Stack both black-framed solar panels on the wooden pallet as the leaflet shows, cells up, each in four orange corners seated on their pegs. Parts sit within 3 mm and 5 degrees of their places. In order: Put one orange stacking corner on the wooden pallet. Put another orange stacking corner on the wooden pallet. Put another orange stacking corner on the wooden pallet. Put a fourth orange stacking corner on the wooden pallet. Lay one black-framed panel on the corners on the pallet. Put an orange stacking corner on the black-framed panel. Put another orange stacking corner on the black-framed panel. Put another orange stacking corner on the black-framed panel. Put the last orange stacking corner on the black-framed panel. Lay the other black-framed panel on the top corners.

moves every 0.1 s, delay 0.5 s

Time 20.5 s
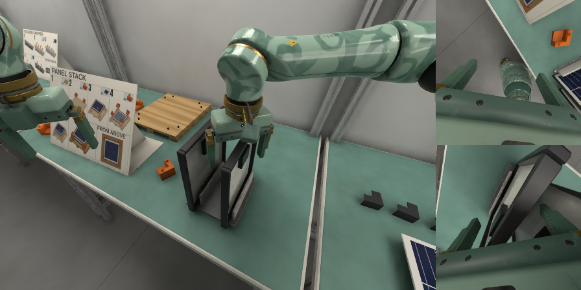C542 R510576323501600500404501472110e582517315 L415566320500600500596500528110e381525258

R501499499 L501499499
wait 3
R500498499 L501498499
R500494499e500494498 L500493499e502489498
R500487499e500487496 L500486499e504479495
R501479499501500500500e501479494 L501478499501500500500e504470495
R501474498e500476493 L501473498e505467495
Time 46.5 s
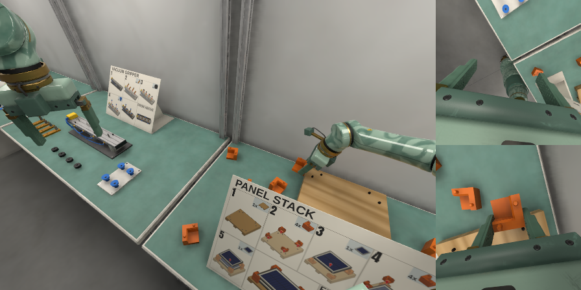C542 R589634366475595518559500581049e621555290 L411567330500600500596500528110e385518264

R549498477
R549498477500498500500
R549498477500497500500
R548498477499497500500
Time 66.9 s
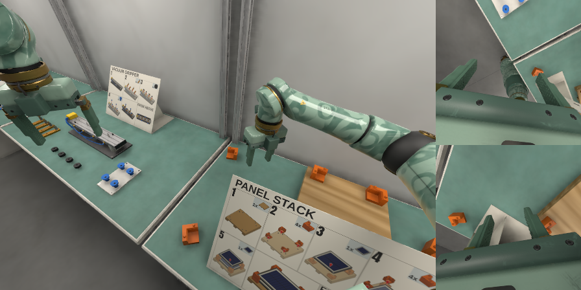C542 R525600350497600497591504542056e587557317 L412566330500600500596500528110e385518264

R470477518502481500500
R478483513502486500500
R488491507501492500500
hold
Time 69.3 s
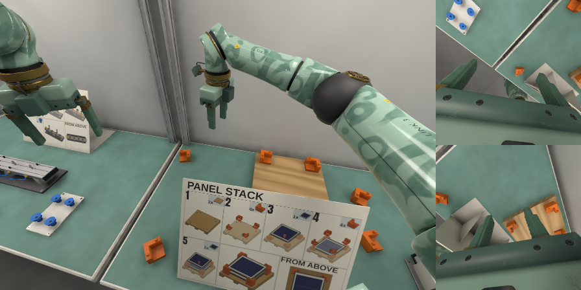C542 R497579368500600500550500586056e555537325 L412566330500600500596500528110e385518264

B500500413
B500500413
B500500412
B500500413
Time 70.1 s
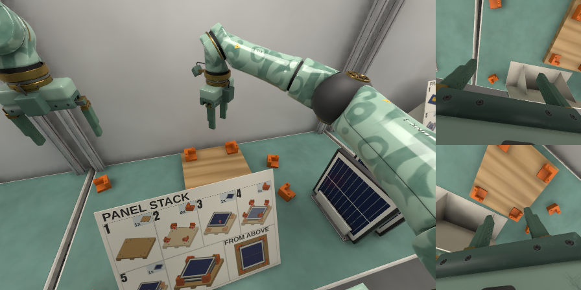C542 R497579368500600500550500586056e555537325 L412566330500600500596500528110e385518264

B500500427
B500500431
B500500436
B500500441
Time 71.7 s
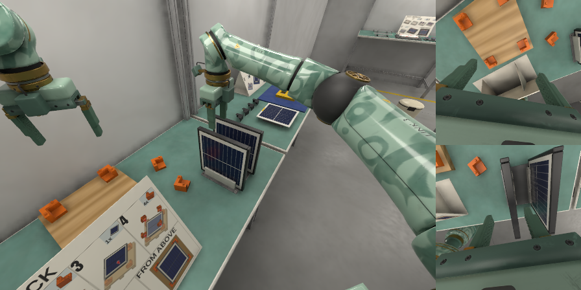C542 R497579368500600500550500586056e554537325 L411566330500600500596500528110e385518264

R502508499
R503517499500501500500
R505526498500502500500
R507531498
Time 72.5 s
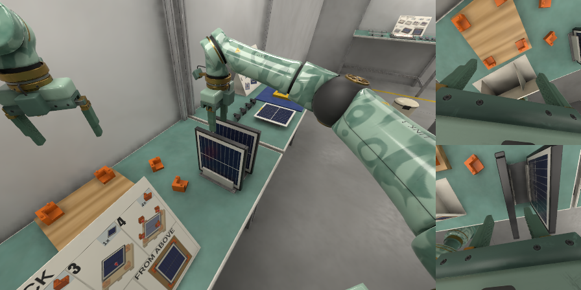C542 R498585368500600500551500586056e557541325 L412566330500600500596500528110e385518264

R500522499
R500513499
R500505500
hold
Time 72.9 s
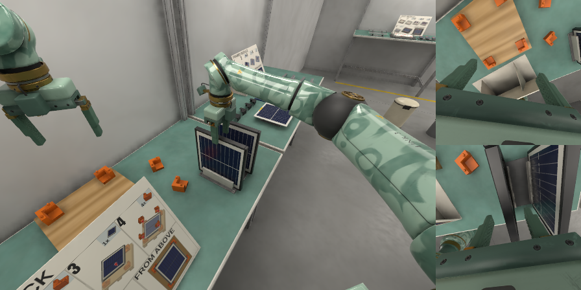C542 R500597368500600500552500585056e558549325 L412566330500600500596500528110e385518264

hold
R501500499500500500460
R501500499500500500460
R500500499500500500460
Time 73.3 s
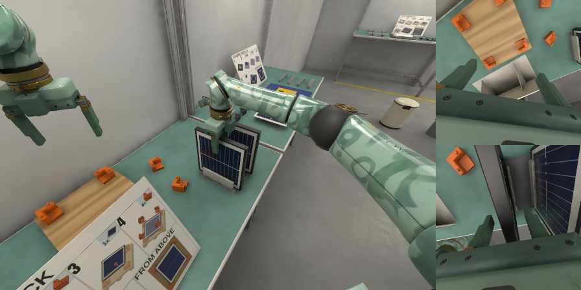C542 R499605368500600500552500585056e558553324 L412566330500600500596500528110e385518264

R500499500500500500480
hold
R500500500
hold
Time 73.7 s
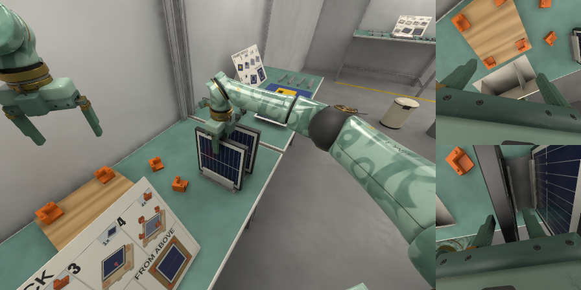C542 R500606368500600500552500585020e558553324 L412566330500600500596500528110e385518264

hold
R500485499 L503498502505505509460
R499469499500501501500 L506496505510510518460
R497453499498504503500e499478502 L509492507515514526467
R494449497495507506500 L510489508518516531500
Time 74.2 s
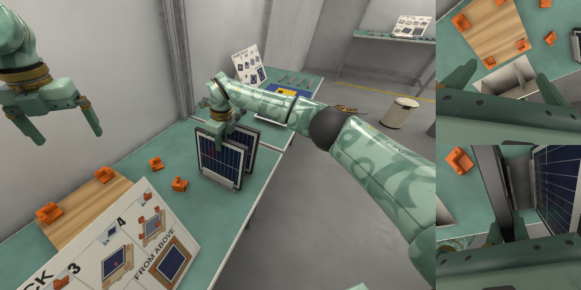C542 R500606368500600500552500585018e558553324 L412566330500600500596500528110e385518264

R487457496490513511500 L511487509519518533500
R483472497486519514500 L512485511519520532500
R481481498485521515500 L512483512519521531500
R480483500486520516500 L512480512520522530500
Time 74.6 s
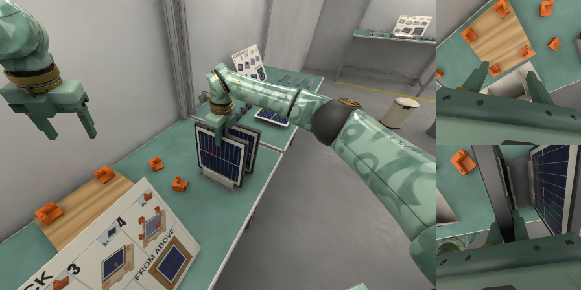C542 R499596367500600499554501584018e558548324 L413565332478597514597519517070e387515264

R480482501487520518500 L512476511520524529500
R478482503488520520500 L512474511518526528500
R477482507489519521500 L511471512517528527500
R476481509490518521500 L510470512516530526500
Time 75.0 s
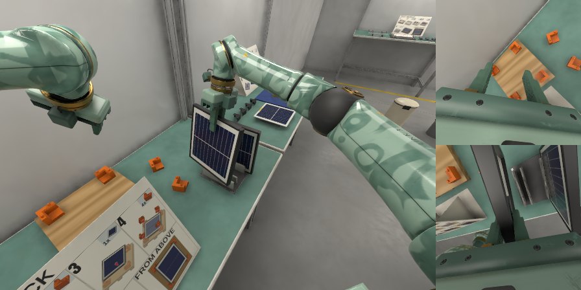C542 R492582366475595481571531563018e555544325 L419558338445565552577564501056e391512267

R475480511491518523500 L508468512515532524500e473506471
R474480512493518524500 L507465511514533523500e471499462
R474480513494517524500 L506462510511535521500e471496454
R474478514496517524500 L504462508508535519500e474495452
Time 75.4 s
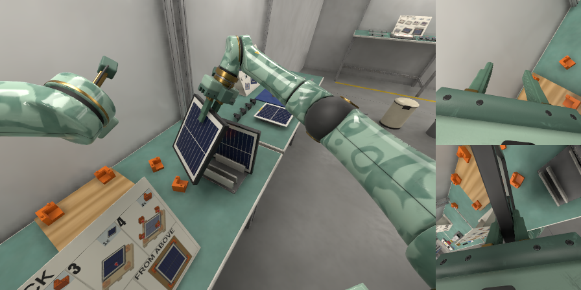C542 R483576368447581476572558537018e554550324 L423549343451531581550587497056e388515266

R474478514498517525500 L501468505505531515500
R473477515500517526500e482535485 L499474503502525511500
R473477514502517526500 L498484502501515506500
R474477513503517525500
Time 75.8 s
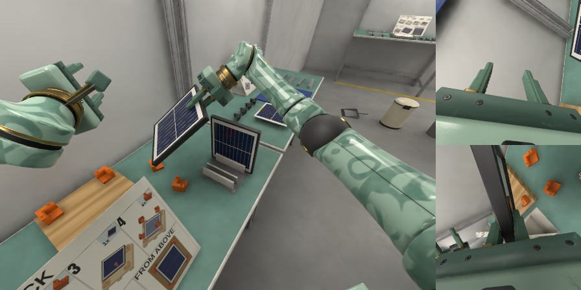C542 R472568373419556486555583511018e554560322 L427535348489503599517598499056e378515251

R479480510503514521500
R485484506503510516500
R492489502503506509500
hold
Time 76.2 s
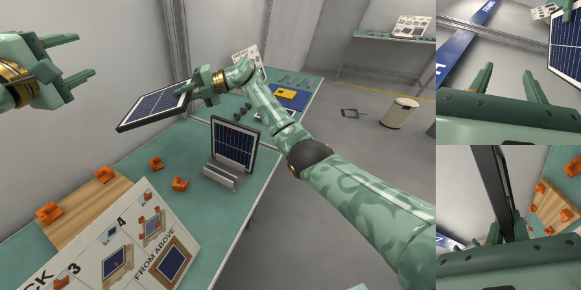C542 R460558381403519511519598499018e547574316 L428524350524500597500600500056e372514239

R500496498501500502500
R501497499501500503500
R500497499
hold
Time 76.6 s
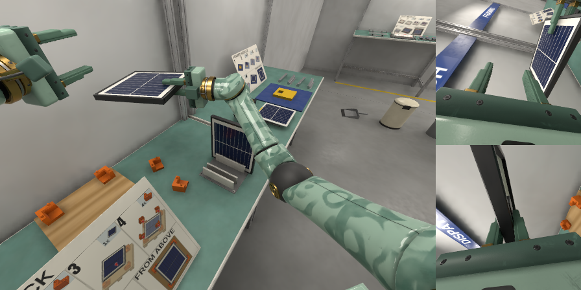C542 R454554384403502525502600499018e539582311 L428524350524500597500600500056e372514239

hold
R501497498501500502500
L501498498
hold
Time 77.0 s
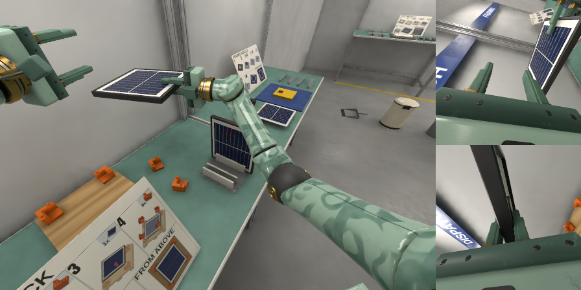C542 R454554384403501525500600500018e539582310 L427524350524500597500600500056e372514239

L501498498
L501499498
hold
hold
L501510500502500499500
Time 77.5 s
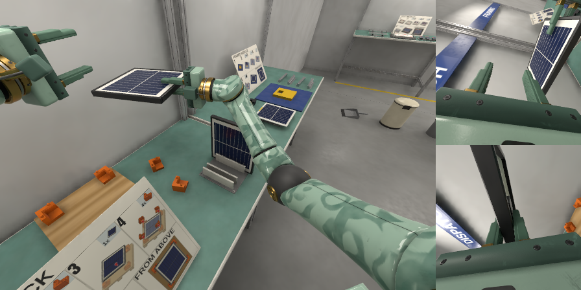C542 R454553384403500525500600500018e539582310 L427524350524500597500600500056e372514239

L502523502505501498500
L503536504508501497500
L503542505511501496500e496549517
L504545504512500495500
L505546504512500495500
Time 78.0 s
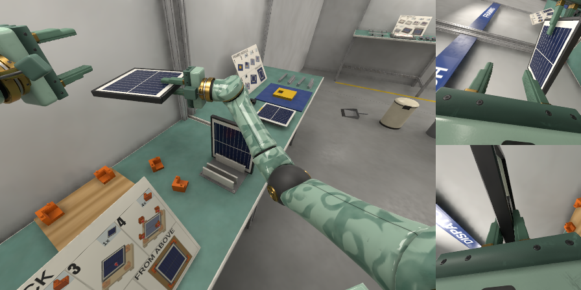C542 R454553384403500525500600500018e539582310 L428527350524498597501600502056e372516240

L504546504512500495500
L505544506511501496500e512541517
R500498499 L506530514508501497500
L509513523505501498500
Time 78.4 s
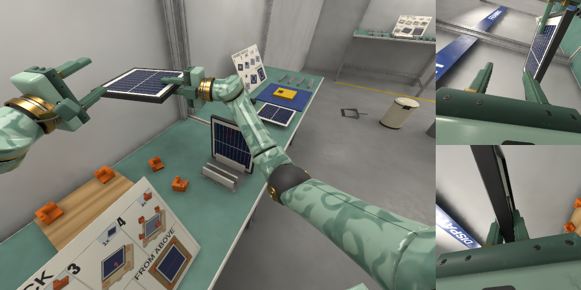C542 R454553383403500525500600500018e539582310 L429544352524482595506598516056e370534246

L510499528
L510491530
L509488529500499500500
L508488527e516495520
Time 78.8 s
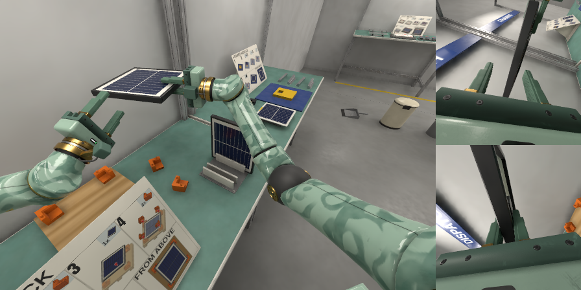C542 R454553384403500525500600500018e539582310 L431559356524470592511595529056e375551253

L506491520e512493515
L504493512
hold
R500497498501500502500
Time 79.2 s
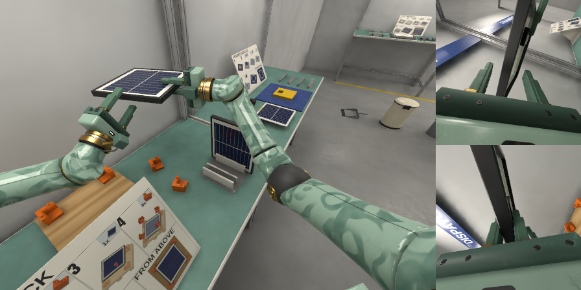C542 R454553384403500525500600500018e539582310 L435557370524467591512594531056e382553263

L499499499500500500500
L500499499500500500460
L501499499500500500460
L501499499500500500460
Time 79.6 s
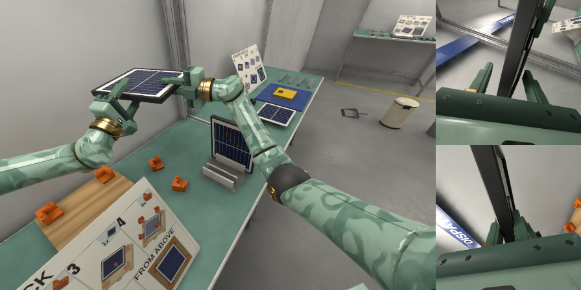C542 R454553384403500525500600500018e539582310 L436555375524467591512594531056e385551267

L501500499500500500480
L500498499
hold
hold
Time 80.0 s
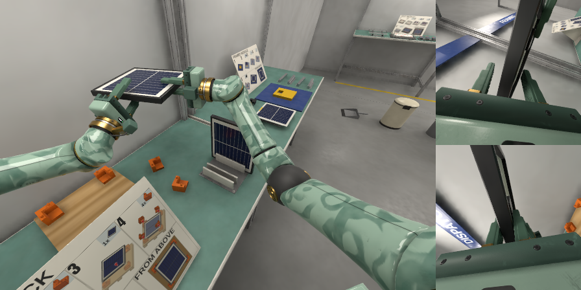C542 R454554384403500525501600501018e539582310 L436555375524468592512595530020e385551267

hold
R500498498498499501538
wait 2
R501500499
R501500499500500501500 L501496499
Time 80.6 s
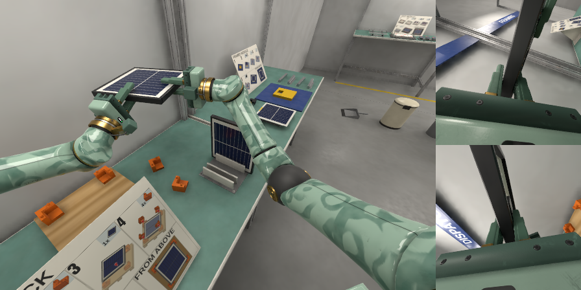C542 R454554384403501525501600501018e539582310 L436555375524468592512595530019e385550267

L501496499
R504500498
R509499496
R517499494
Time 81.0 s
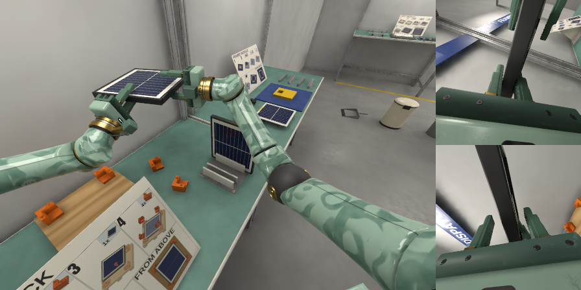C542 R454553384403500524500600500056e539582310 L436555375524469592511595529019e385550267

R526499492
R534499490
R539498488
R541499482497498495500e532509496 L497502494502501500500
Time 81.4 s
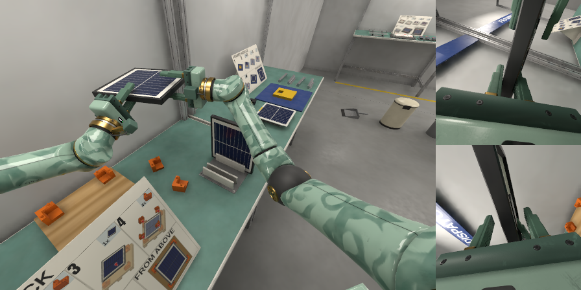C542 R456553383403500525500600500056e540583310 L436555375524469592512595529019e385550267

R539499474490496486500 L489511487502502501500
R532498463484494477500 L479522478502503502500
R523496454480494470500 L473529471501504502500
R511503450478496467520 L470533467501504501500e481508472
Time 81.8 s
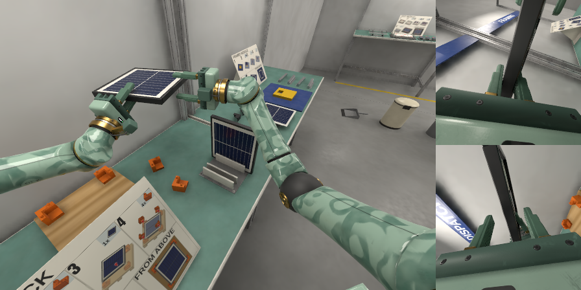C542 R469553380403500525500600500056e550588308 L436555375524469592512595529019e385550267

R499515450477498466500 L469533466501504501500
R488527452477499467500 L470533466500504501500
R481532455480499468500 L470533466499504501500
R477535458482499470500 L470533465499503500500
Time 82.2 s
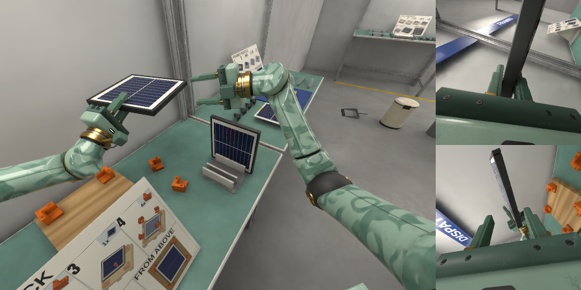C542 R483553364409538514535591479056e567582312 L427565365531469590511595529019e379553260

R477536459483500473500 L470532464499503500500
R479537459484501474500 L470532463498504501500e491502477
R481537459486501475500 L470531463497504502500e492500478
R485533463488501478500 L470530463497504502500e494503480
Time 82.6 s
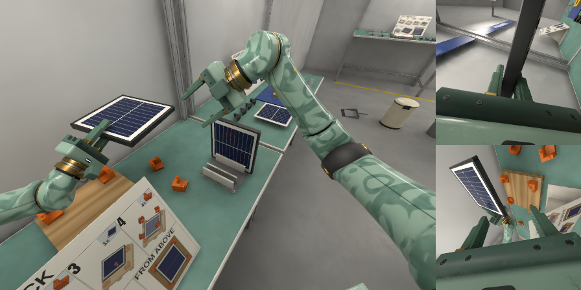C542 R478565344437577496571556457076e567568319 L415580351538472588511596526019e373556248

R489526471490500483500 L470530462497504502500e495504480
R495516481494500489500 L470530461497504502500e496504482
R499506491 L470529462497503502500
L474526465497503502500
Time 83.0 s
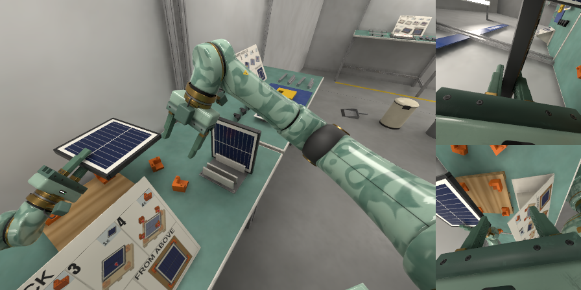C542 R469581328469593478584515448076e552561322 L403594335544478587510597520019e369557237

L479520472497503502500
L487512482498502501500
L494505492
hold
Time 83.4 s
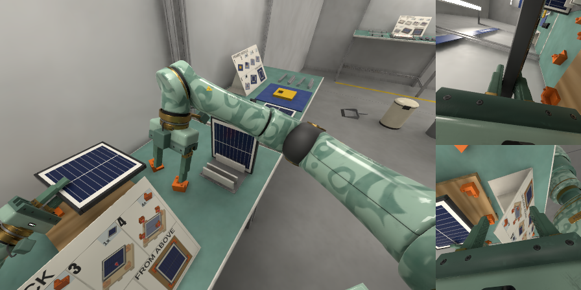C542 R467587321482594472585500447076e544561321 L390607319550485585508599513019e367558230

hold
hold
hold
hold
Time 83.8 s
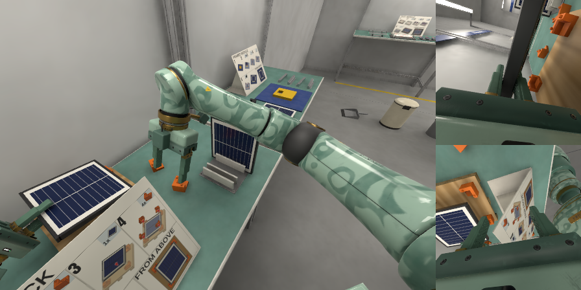C542 R467587322482594472585500447076e544561321 L386612313553489584506599509019e367559226

L501496500
hold
L500497500
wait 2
L502505500502500499500
L504513501503500499500
